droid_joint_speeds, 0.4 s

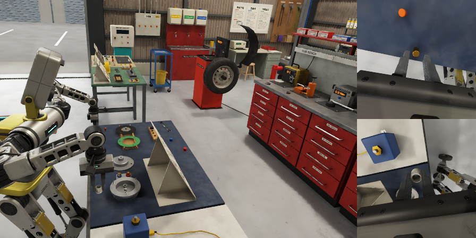R joints 121 57 -102 86 -74 106 -81, 454 -343 263, 0 0 -100, -94 -35 0, 20. L joints 70 135 -94 124 92 -68 9, 123 518 46, 0 0 -100, 35 -94 0, 30. Torso joints 397. Base. Camera 741 -1073 886, -2 91 -41, 100 5 6

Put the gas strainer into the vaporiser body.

[0.00, 0.00, 0.00, 0.00, 0.00, 0.00, 0.00, 0.84, 0.00, -0.04, -0.09, -0.02, -0.05, 0.08, 0.02, 0.73, 0.000, 0.000, 0.000, 0.000]
